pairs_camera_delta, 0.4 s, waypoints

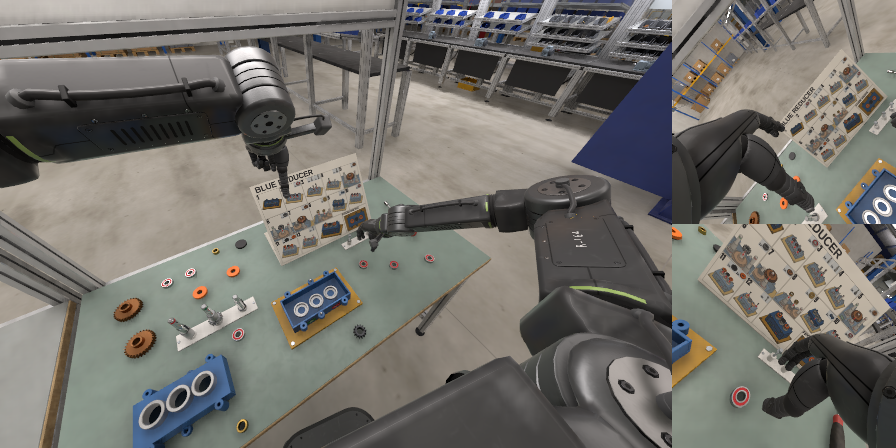R 104 63 749, 0 70 71, -53 -61 60, 48, tips 13 9 105, 20 69 106, 5 69 105, -8 34 56, -18 33 50. L -110 -91 448, 0 70 71, 35 67 -66, 81, tips 13 11 103, 20 -89 104, 6 -90 105, -8 -34 55, -18 -33 50. Base. Head -20 45. Camera 1562, 0 -70 -72

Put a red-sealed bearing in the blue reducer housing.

R: position x=-2 y=+1 z=-5 rotation rx=+0.1 ry=+0.1 rz=-0.1 thumb thumb_x=+0 thumb_y=+0 thumb_z=+0 index index_x=+0 index_y=-1 index_z=+0 middle middle_x=+0 middle_y=+0 middle_z=+0 ring ring_x=+0 ring_y=+0 ring_z=+0 little little_x=-1 little_y=+0 little_z=+0 | L: position x=-2 y=+3 z=-5 rotation rx=+0.3 ry=+0.1 rz=-0.1 thumb thumb_x=+0 thumb_y=+0 thumb_z=+0 index index_x=+0 index_y=+0 index_z=+0 middle middle_x=+0 middle_y=+0 middle_z=+0 ring ring_x=+0 ring_y=+0 ring_z=+0 little little_x=+0 little_y=+0 little_z=+1 | base forward=-1 left=+1 turn_left=+0.0
